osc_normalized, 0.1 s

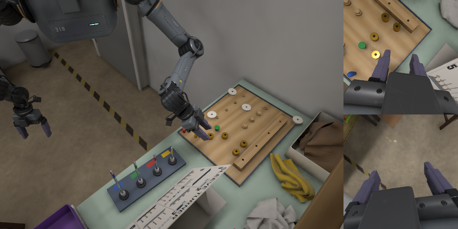R 303 -301 832, 25 -5 -97, -18 -98 0, 94. L 539 412 907, 31 58 -76, 88 -48 0, 43. Base. Camera 996 168 1632, -62 14 -77, 25 97 -2

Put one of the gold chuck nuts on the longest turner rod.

[0.000, 0.000, 0.000, 0.000, 0.000, 0.000, -1.00, -0.001, 0.001, -0.114, 0.017, -0.003, -0.017, 0.09, 0.000, 0.000, 0.000]
